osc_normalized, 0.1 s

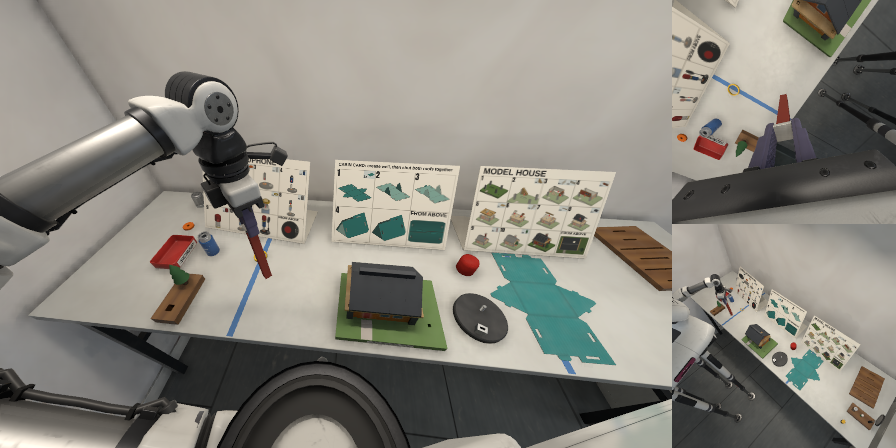R 596 85 335, 0 0 -100, -89 -46 0, 22. Base. Camera 250 -17 651, 70 -15 -70, -21 -98 0

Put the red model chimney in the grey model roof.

[-0.021, -0.142, 0.020, 0.000, -0.003, -0.090, 1.00, 0.000, 0.000, 0.000]
